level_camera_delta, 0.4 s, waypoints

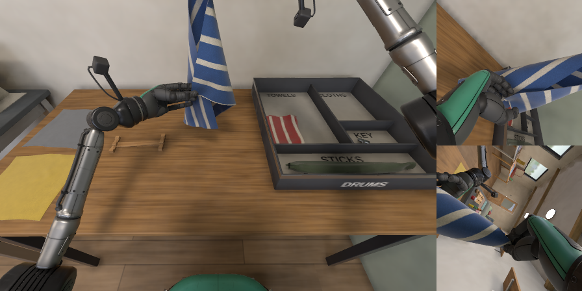R -29 35 465, -78 18 60, -61 0 -79, 0, tips 14 45 124, 23 52 126, 3 48 125, -13 47 122, -28 49 110. L -69 252 424, 98 0 17, 17 -28 -95, 30, tips 15 -24 124, 21 -69 126, 4 -70 125, -12 -70 121, -28 -72 109. Base. Head 0 43. Camera 534, 0 74 67, 100 0 0

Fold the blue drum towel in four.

R500500500t504519492i497485494m502493497r500500500l500501500 L508499501500500500499t500500501i500500500m500500500l500500500 B500500500
